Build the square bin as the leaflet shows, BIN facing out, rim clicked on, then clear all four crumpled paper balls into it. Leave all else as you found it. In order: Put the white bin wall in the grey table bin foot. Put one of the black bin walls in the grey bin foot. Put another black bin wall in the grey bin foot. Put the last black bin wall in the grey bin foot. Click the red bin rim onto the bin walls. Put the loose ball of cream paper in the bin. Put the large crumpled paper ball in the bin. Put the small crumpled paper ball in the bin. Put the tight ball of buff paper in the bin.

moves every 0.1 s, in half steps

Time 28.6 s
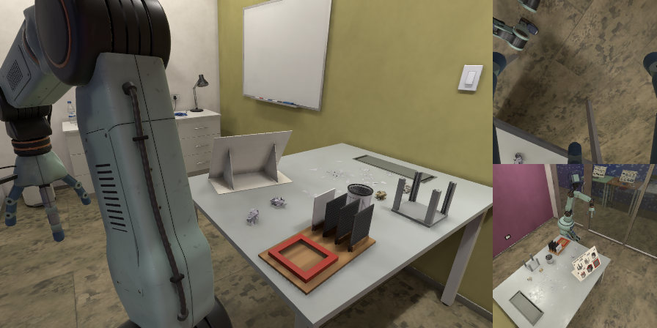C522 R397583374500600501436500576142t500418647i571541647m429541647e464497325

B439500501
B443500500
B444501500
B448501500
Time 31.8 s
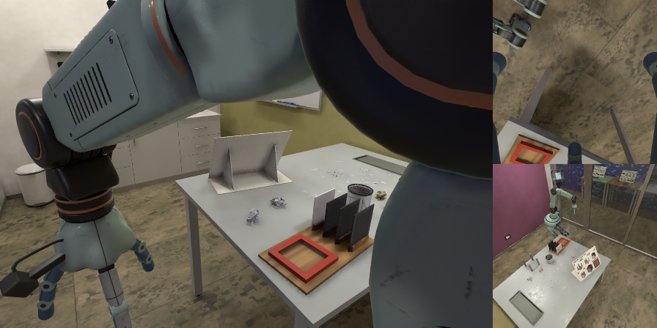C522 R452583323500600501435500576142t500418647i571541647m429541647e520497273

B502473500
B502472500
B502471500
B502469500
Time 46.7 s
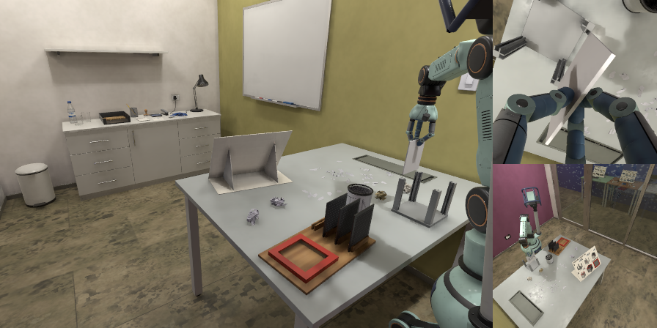C522 R669578510500600501444500583000t500491646i504504645m495504645e652499426

hold
R501502498
R502506497502498501500
R504508498
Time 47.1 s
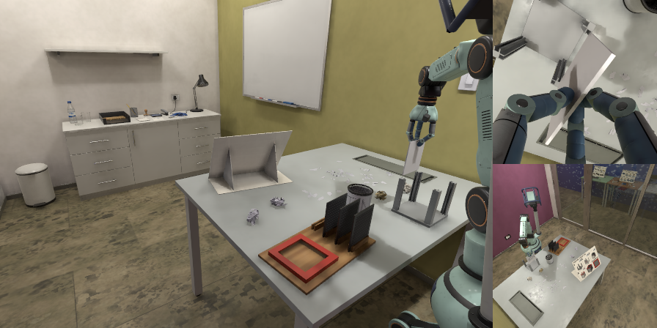C522 R669579510500600501444499583000t500491646i504504645m495504645e652499426

R504508498
R501508498499498502500
R500508500
R500508500500500500500
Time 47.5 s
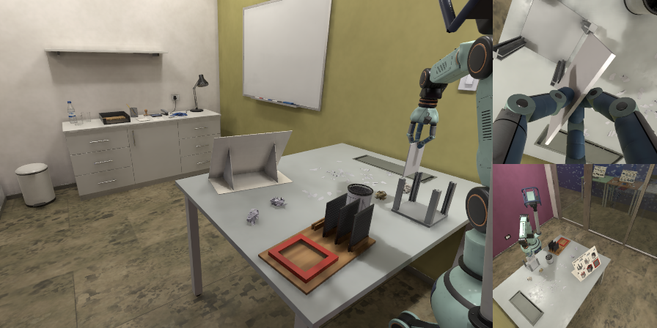C522 R669581510499600501443499582000t500491646i504504645m495504645e652499426

R500508500
R500508500
R500510500
R500510500
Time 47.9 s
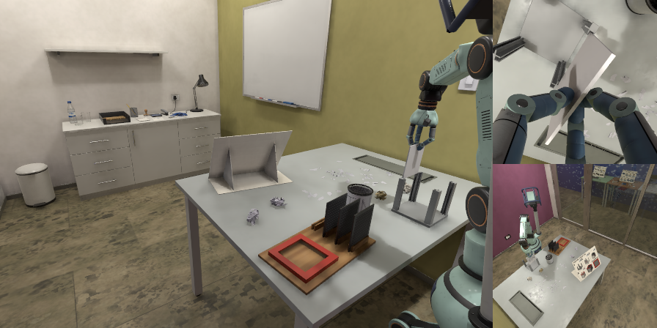C522 R669582509499600501443499582000t500491646i504504645m495504645e652499426

R500510500
hold
R500502500
hold
hold
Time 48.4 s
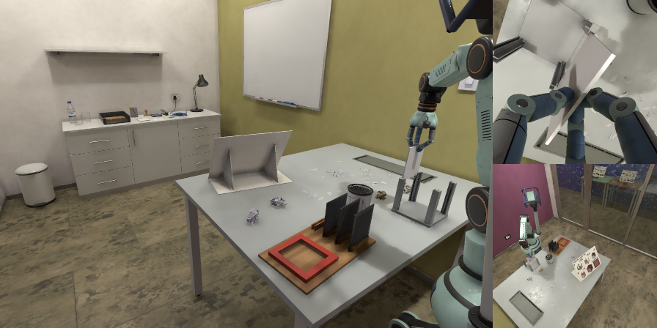C522 R669584509499600501443499582000t500491646i504504645m495504645e652499427

R500506500
R500512500
R500514500
R498516499
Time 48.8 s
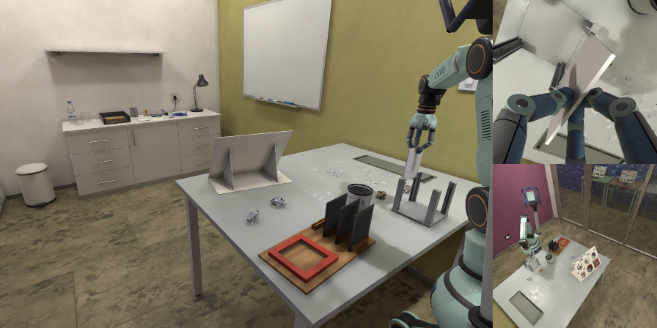C522 R669586509499600501443499582000t500491646i504504645m495504645e652500427

R500518500
R500520500
R503526499
R503530499
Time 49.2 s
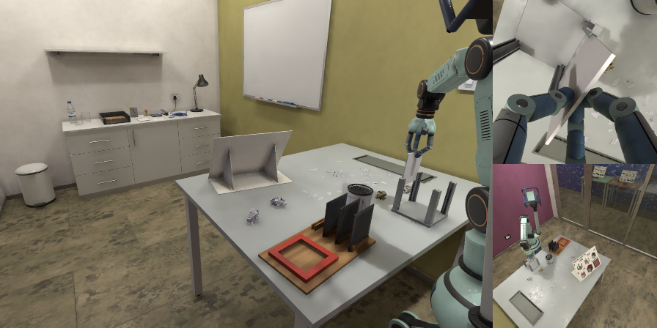C522 R669591509499600501443499582000t500491646i504504645m495504645e653500429

R501536498
R499538497
R498540499
R500540500
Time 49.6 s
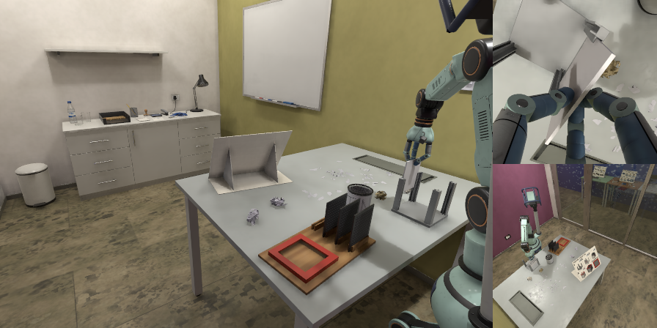C522 R669600509499600501443499582000t500491646i504504645m495504645e653501431

R500540500
R499540502
R499538502
R500534500
